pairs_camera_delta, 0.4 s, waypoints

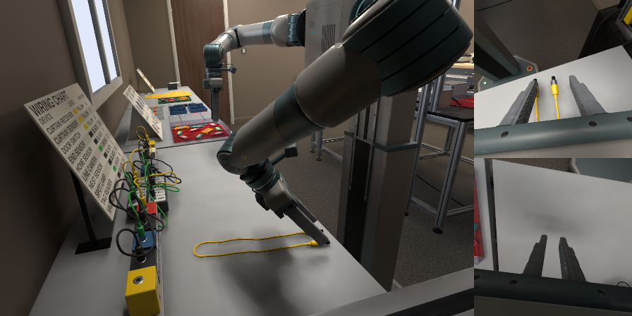R -95 -175 1232, 0 94 34, 26 33 -91, 24. L 179 161 658, 68 66 31, 7 36 -93, 64. Base. Camera 447, -6 -93 -36

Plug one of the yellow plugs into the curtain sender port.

R: position x=+12 y=-12 z=+113 rotation rx=+2.8 ry=+3.2 rz=-8.8 | L: rotation rx=+0.0 ry=-0.3 rz=+0.3 | base forward=+0 left=+0 turn_left=+0.0
